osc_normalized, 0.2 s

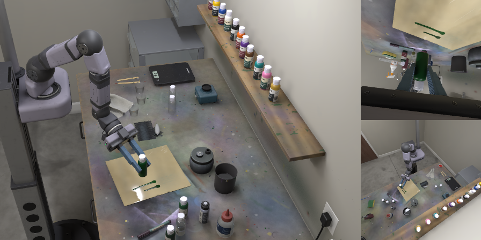R 388 -363 129, 46 -76 -46, 86 52 -1, 34. Camera 189 -1573 1406, 21 73 -65, 97 -25 3

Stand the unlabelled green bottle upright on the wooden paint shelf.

[0.024, -0.026, 0.044, 0.004, 0.001, 0.036, 0.62]
